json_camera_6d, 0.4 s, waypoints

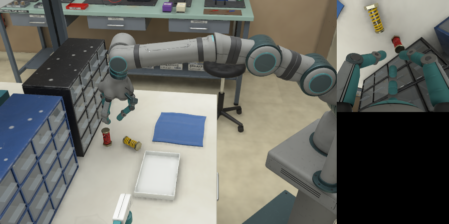R -210 15 1188, -23 77 59, -96 -7 -28, 36, tips 0 -28 179, 24 14 179, -24 14 179. Camera 818, -1 -82 -57
{"arm": {"position": [-0.210, 0.015, 1.188], "rotation": [0.179, 0.630, -0.755, -0.957, -0.067, -0.282], "gripper": 0.036, "thumb": [0.000, -0.028, 0.179], "index": [0.024, 0.014, 0.179], "middle": [-0.024, 0.014, 0.179]}}

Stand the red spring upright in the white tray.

{"arm": {"position": [-0.233, 0.023, 1.179], "rotation": [0.122, 0.621, -0.775, -0.959, -0.128, -0.254], "gripper": 0.052, "thumb": [0.000, -0.036, 0.179], "index": [0.031, 0.018, 0.179], "middle": [-0.031, 0.018, 0.179]}}
